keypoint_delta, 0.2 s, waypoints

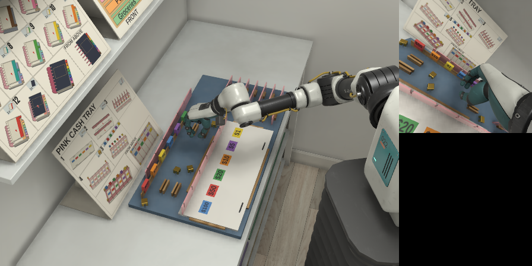R -36 1138 1160, -13 99 2, -95 -12 30, 12, tips 15 33 124, 24 60 125, 7 60 126, -10 40 66, -22 39 59. Base. Camera 1261, -2 70 71, 100 2 0

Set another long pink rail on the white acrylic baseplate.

R458499535502500496494499498t500500500i500500500m500500500r500500500l500500500 B500500500
